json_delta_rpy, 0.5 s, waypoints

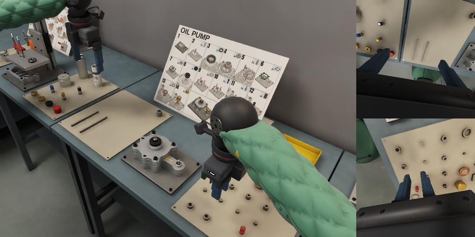R 636 -206 867, 0 0 -100, 100 1 0, 23. L 699 360 982, -1 0 -100, 0 -100 0, 110. Base. Camera 251 -380 1388, 62 50 -61, 64 -77 3

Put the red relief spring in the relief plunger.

{"right": {"position": {"x": -12.9, "y": -75.5, "z": -25.0}, "rotation": {"roll": -0.4, "pitch": 0.3, "yaw": 0.0}, "grip": 0.24}, "left": {"position": {"x": -0.5, "y": -0.9, "z": 0.1}}, "base": {"forward": 0.1, "left": 0.0, "turn_left": 0.0}}
